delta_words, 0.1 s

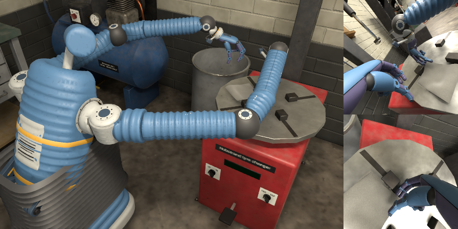R 437 865 1282, -57 81 -10, 78 58 24, 37, tips 14 15 144, 23 67 142, 7 67 142, -9 32 70. L 316 765 1424, 25 96 -11, -96 26 11, 38, tips 15 -15 144, 24 -68 142, 6 -68 142, -9 -31 70. Camera 1584, -1 62 78, 100 1 0

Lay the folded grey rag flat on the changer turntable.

R right 6 up 11 away 1 tipaway 0 open 1t500500500i500500501m500500500r500500500 L up 2 tipaway 0 close 1t500500500i500500500m500500500r500500500
